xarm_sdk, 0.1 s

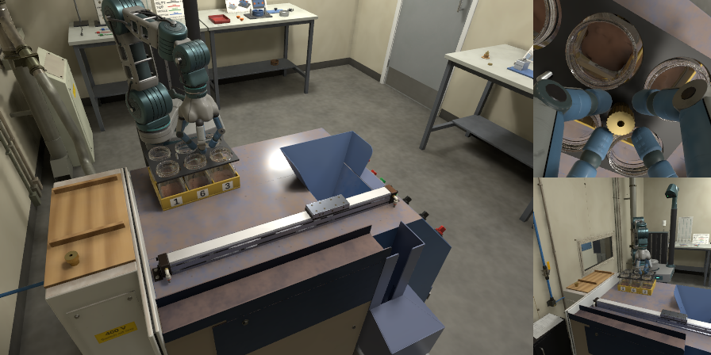R 439 44 137, -1 0 -100, 22 98 0, 34, tips 0 -26 157, 26 0 157, 0 26 157, -26 0 157. Base. Camera 1316 -132 696, -72 32 -62, 40 92 1
arm.set_servo_cartesian([439.1, 44.0, 137.4, -179.9, -0.3, 167.4])
arm.set_gripper_position(180)
arm.move_thumb(0.0, -26.5, 157.4)
arm.move_index(26.2, 0.0, 157.1)
arm.move_middle(0.0, 26.5, 157.4)
arm.move_ring(-26.3, 0.0, 157.4)
base.move(0.0, 0.0, 0.0)

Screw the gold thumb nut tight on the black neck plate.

arm.set_servo_cartesian([438.8, 44.1, 137.6, -179.9, -0.3, 197.1])
arm.move_thumb(0.0, -26.7, 157.5)
arm.move_index(25.9, 0.0, 157.5)
arm.move_middle(0.0, 26.4, 157.6)
arm.move_ring(-26.7, 0.0, 157.5)
base.move(-0.1, 0.0, 0.0)
